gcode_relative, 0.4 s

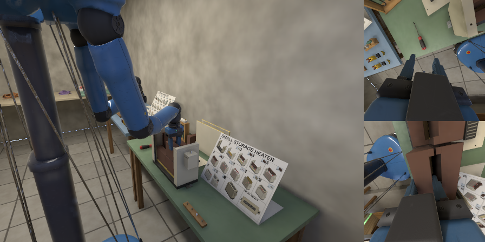R 452 66 215, 1 0 -100, 100 1 1, 40. L 407 439 337, 24 17 -96, -56 -78 -27, 47. Base. Camera -23 -804 708, 49 81 -32, 86 -51 0

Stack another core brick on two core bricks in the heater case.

T1 G91 G1 X1.2 Y1.1 Z-7.1 A0.0 B0.0 C0.0 S1.4
